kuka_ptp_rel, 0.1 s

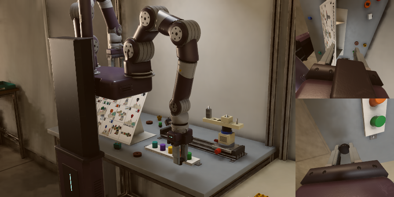R joints 92 39 58 97 0 -13 4, 52 -413 58, 0 0 -100, 99 -11 0, 30. L joints 14 -4 29 128 0 27 72, 296 245 322, 0 0 -100, 100 -8 0, 62. Torso joints 909. Base. Camera -906 -1214 623, 68 69 -24, 71 -71 -3

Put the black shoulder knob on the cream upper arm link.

R: PTP_REL {A1 -3.52, A2 -1.98, A3 -0.54, A4 1.50, A5 0.21, A6 1.05, A7 -2.93}
R: GRIP(0.0)
L: PTP_REL {A1 -0.01, A2 0.06, A3 -0.01, A4 -0.07, A5 0.00, A6 0.04, A7 0.02}
